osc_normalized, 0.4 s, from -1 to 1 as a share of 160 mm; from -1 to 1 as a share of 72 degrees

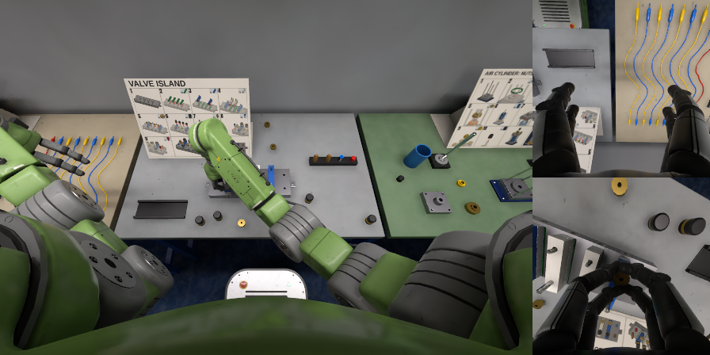R 436 140 85, 0 -1 -100, -40 92 0, 0, tips 19 -5 147, 18 2 144, -18 5 147, -18 -1 144. L 402 576 252, 0 0 -100, 0 100 0, 126, tips 18 74 147, 18 -74 147, -18 -74 147, -18 74 147. Base. Head 0 62. Camera 98 4 764, 47 0 -88, 0 -100 0

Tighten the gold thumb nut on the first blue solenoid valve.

[0.001, -0.004, -0.001, 0.000, -0.002, -0.641, 1.00, 0.000, 0.000, 0.000, 0.000, 0.000, 0.000, 0.000, 0.000, 0.000, 0.000, 0.000, 0.000, 0.000, 0.000, 0.000, 0.000, 0.000, 0.000, -1.00, 0.000, 0.000, 0.000, 0.000, 0.000, 0.000, 0.000, 0.000, 0.000, 0.000, 0.000, 0.000, 0.000, 0.000, 0.000, 0.000, 0.000]
